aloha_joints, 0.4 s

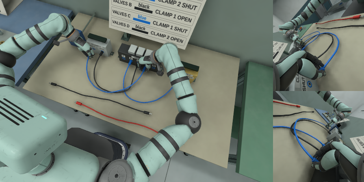R joints 90 58 -55 77 140 -91 -22, 610 -155 45, -1 0 -100, 7 100 0, 9, tips 12 26 105, 19 47 105, 5 48 105. L joints 95 62 -66 79 150 -89 -33, 590 162 46, -1 0 -100, 9 100 0, 9, tips 13 -27 105, 20 -49 106, 6 -48 106. Torso joints 127. Base. Camera 239 -246 687, 35 12 -93, 33 -94 0
[1.665, 1.087, -1.147, 1.380, 2.624, -1.561, -0.581, 0.11, 0.013, -0.027, 0.105, 0.020, -0.049, 0.106, 0.006, -0.048, 0.106, 1.567, 1.011, -0.953, 1.338, 2.451, -1.591, -0.389, 0.11, 0.012, 0.026, 0.105, 0.019, 0.047, 0.105, 0.005, 0.048, 0.105, 0.127, 0.000, 0.000, 0.000]

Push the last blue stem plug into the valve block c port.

[1.660, 1.096, -1.145, 1.401, 2.623, -1.555, -0.574, 0.00, 0.013, -0.032, 0.104, 0.019, -0.044, 0.104, 0.005, -0.045, 0.105, 1.567, 1.010, -0.954, 1.336, 2.451, -1.591, -0.389, 0.00, 0.013, 0.044, 0.099, 0.018, 0.039, 0.102, 0.005, 0.039, 0.101, 0.127, 0.000, 0.000, 0.000]
